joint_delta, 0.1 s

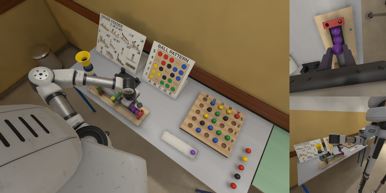R joints -63 105 105 137 90 69 39, 567 -14 879, 0 0 -100, -93 36 0, 28. Torso joints 668. Base. Camera 206 -206 1770, 44 13 -89, 27 -96 -1

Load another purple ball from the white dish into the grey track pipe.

R450496524464508488586472 B500500500
